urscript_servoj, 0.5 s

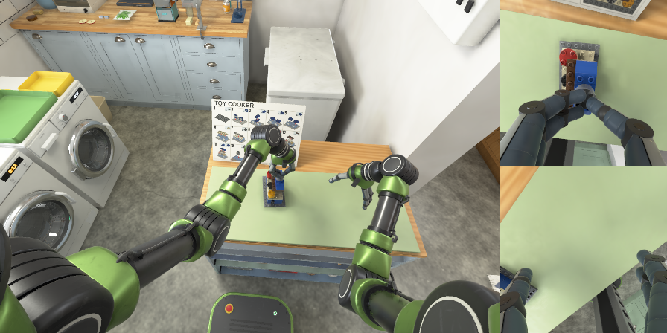R joints 21 11 98 38 -93 115, 538 -329 171, 0 0 -100, -62 -78 0, 126, tips 0 -75 146, 12 74 146, -12 74 147. L joints -23 29 69 36 -79 117, 603 -70 164, 0 -1 -100, 9 -100 1, 1, tips 0 12 146, 12 -6 143, -12 -6 143. Torso joints 820. Base. Camera 100 6 935, 56 5 -83, 9 -100 0
servoj([0.3750, 0.1893, 1.7034, 0.6628, -1.6298, 2.0000]) # right
rq_move(0) # right
set_thumb([0.000, -0.075, 0.146]) # right
set_index([0.012, 0.074, 0.146]) # right
set_middle([-0.012, 0.074, 0.147]) # right
servoj([-0.4008, 0.5132, 1.2019, 0.6200, -1.3770, 2.0479]) # left
rq_move(253) # left
set_thumb([0.000, 0.012, 0.146]) # left
set_index([0.012, -0.006, 0.143]) # left
set_middle([-0.012, -0.006, 0.143]) # left
set_torso([0.820])
set_base([0.000, 0.000, 0.0000])

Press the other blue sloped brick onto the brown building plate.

servoj([0.3734, 0.1899, 1.7072, 0.6620, -1.6323, 2.0037]) # right
set_thumb([0.000, -0.075, 0.145]) # right
servoj([-0.4003, 0.5083, 1.1914, 0.6209, -1.3725, 2.0420]) # left
rq_move(255) # left
set_thumb([0.000, 0.003, 0.142]) # left
set_index([0.012, -0.004, 0.144]) # left
set_middle([-0.012, -0.004, 0.144]) # left
set_torso([0.819])
set_base([0.000, 0.000, -0.0009])
